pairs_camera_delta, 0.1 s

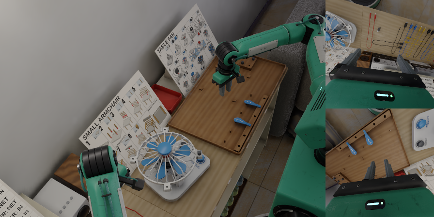R 265 -75 1455, 10 64 76, -77 54 -35, 27. L -129 260 969, 10 64 76, -47 71 -52, 110. Base. Camera 1322, -10 -64 -76

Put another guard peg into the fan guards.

R: position x=+20 y=-32 z=+37 rotation rx=+1.1 ry=+5.1 rz=+6.7 | L: position x=+0 y=+0 z=+0 | base forward=+0 left=+0 turn_left=+0.0
